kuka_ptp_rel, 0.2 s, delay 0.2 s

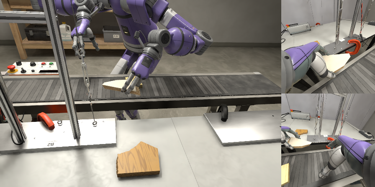R joints 121 19 -87 125 -133 76 -76, 426 129 157, -4 38 -92, 97 23 5, 96, tips 15 -10 124, 24 103 125, 7 103 126, -10 40 66. L joints -1 57 36 133 51 -62 64, 436 356 86, 26 -40 -88, -85 -52 -2, 65, tips 15 -6 125, 24 -86 125, 7 -87 125, -10 -42 56. Torso joints 315. Camera 910 754 472, -68 -47 -57, -60 79 6

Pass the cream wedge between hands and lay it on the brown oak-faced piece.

R: PTP_REL {A1 0.09, A2 0.31, A3 0.12, A4 0.21, A5 0.16, A6 -0.02, A7 -0.12}
L: PTP_REL {A1 8.42, A2 3.85, A3 -8.75, A4 -7.26, A5 -4.69, A6 -0.86, A7 9.34}
L: GRIP(50.2)
L: SET_middle({middle_x -0.2, middle_y 0.9, middle_z -0.2})
L: SET_ring({ring_x 0.0, ring_y -0.9, ring_z -1.1})
